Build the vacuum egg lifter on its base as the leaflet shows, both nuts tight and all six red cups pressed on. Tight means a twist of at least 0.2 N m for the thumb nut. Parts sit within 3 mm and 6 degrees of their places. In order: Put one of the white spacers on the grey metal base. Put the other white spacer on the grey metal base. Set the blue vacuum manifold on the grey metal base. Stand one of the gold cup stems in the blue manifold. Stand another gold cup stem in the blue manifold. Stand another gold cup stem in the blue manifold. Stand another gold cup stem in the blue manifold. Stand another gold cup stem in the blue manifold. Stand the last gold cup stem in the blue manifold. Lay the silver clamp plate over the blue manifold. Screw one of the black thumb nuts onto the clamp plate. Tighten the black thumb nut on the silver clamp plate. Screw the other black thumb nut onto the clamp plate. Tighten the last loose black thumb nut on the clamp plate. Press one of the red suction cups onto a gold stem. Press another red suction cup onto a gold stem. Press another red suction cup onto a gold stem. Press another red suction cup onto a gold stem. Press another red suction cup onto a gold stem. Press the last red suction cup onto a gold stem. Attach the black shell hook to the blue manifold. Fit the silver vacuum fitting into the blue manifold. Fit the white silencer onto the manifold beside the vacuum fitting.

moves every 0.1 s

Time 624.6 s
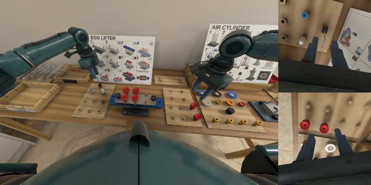C549 R569584317499600499468501595043e625521270 L434592361499600501506499600028e396542296 E500549

R525534501
R509542500500501499500
R501538500
R499526500
R499513501
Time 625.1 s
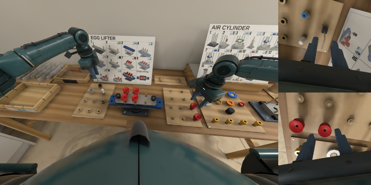C549 R573601317500600499469501595043e627528268 L434592361499600501506500600028e396542296 E500549

hold
R500500500
hold
R500501500
R500508500
R500515500
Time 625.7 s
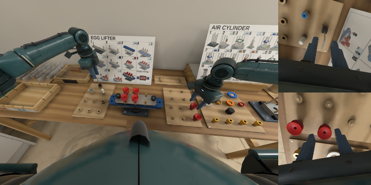C549 R573604318500600499470501595043e627529269 L434592361499600501506499600028e396542296 E500549

R500518500e498501504
R500517500
R500510500500501500500
hold
hold
R500500500500500500475
